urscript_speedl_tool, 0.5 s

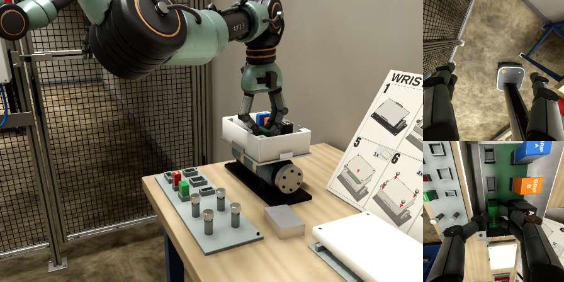R 109 244 734, 7 100 4, 91 -8 40, 10, tips 0 -14 144, 12 13 146, -12 13 146. L -384 141 1247, 0 100 0, 80 0 -61, 126, tips 0 75 145, 12 -74 147, -12 -74 147. Base. Camera 384, 0 34 94, 100 1 0

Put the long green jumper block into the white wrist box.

speedl(in_tool([0.000, -0.002, 0.006, 0.00, 0.00, 0.00]), a=5) # right
rq_move(255) # right
set_thumb([0.000, 0.000, 0.000]) # right
set_index([0.000, 0.000, 0.000]) # right
set_middle([0.000, 0.000, 0.000]) # right
speedl(in_tool([0.000, 0.000, 0.000, 0.00, 0.00, 0.00]), a=5) # left
rq_move(0) # left
set_thumb([0.000, 0.000, 0.000]) # left
set_index([0.000, 0.000, 0.000]) # left
set_middle([0.000, 0.000, 0.000]) # left
set_base([0.000, 0.000, 0.000])
